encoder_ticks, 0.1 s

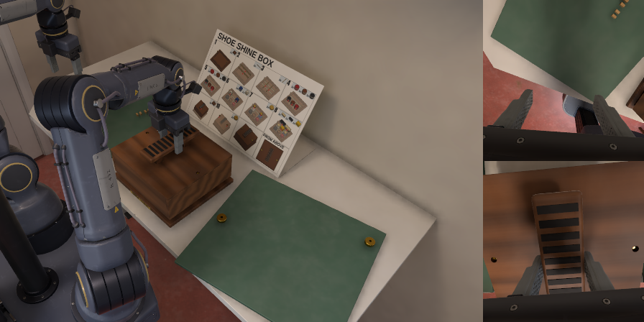R joints -71 46 -51 89 18 69 21, 416 35 1046, 1 0 -100, -3 -100 0, 50. L joints -2 0 -21 94 -19 80 -1, 356 407 1119, 0 0 -100, 26 -96 0, 80. Torso joints 530. Base. Camera -108 -627 1825, 55 44 -71, 66 -75 5
1235,2573,1463,3062,2250,2831,2291,50,2021,2048,1804,3117,1828,2957,2031,80,530,0,0,2048

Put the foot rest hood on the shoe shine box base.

1228,2584,1448,3063,2265,2833,2279,40,2021,2048,1803,3119,1828,2954,2031,80,531,0,0,2048
